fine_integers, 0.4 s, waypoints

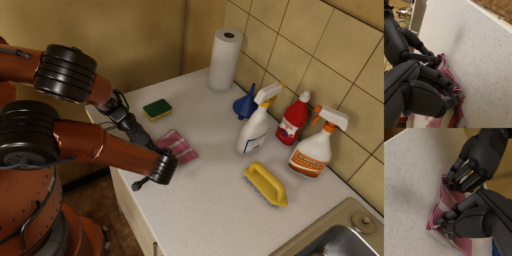R 492 191 19, 20 16 -97, -52 86 3, 0, tips 9 42 103, 16 44 106, 2 40 106, -11 38 102. L 418 248 14, 23 26 -94, -83 55 -5, 0, tips 13 -37 102, 17 -49 104, 4 -49 105, -10 -46 103. Camera 631 -305 768, -9 68 -73, 97 22 8
49226,19124,1931,-7700,27925,1471,0,898,4194,10287,1601,4382,10590,161,4034,10559,-1070,3820,10230,41758,24794,1405,-13327,24660,1715,0,1266,-3659,10190,1745,-4858,10435,382,-4917,10455,-1047,-4643,10258

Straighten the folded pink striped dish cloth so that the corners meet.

49530,19372,3674,-7631,27892,1448,0,1460,5888,9492,1593,2904,9896,389,3252,10176,-1069,3813,10229,42065,25173,3419,-13323,24731,1771,0,1477,-5104,9611,1670,-3845,10058,351,-4427,10285,-1048,-4496,10260
